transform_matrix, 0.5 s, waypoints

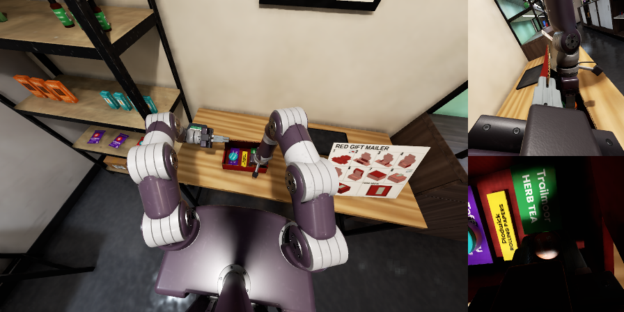R 472 -58 27, 29 9 -95, 2 -100 -9, 44. L 472 102 229, 1 -100 0, -82 -1 -58, 2. Base. Camera 11 10 828, 53 7 -85, 12 -99 0
right matrix: 0.957 0.022 0.288 0.472 -0.006 -0.995 0.095 -0.058 0.289 -0.092 -0.953 0.027; gripper: 0.044
left matrix: -0.576 -0.817 0.008 0.472 -0.005 -0.006 -1.000 0.102 0.817 -0.576 -0.001 0.229; gripper: 0.002
base: 0.000 0.000 0.000

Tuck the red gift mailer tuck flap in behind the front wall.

right matrix: 0.953 0.022 0.302 0.472 -0.007 -0.995 0.095 -0.058 0.303 -0.093 -0.948 0.033; gripper: 0.059
left matrix: -0.574 -0.819 0.011 0.473 -0.008 -0.008 -1.000 0.102 0.819 -0.574 -0.002 0.228; gripper: 0.000
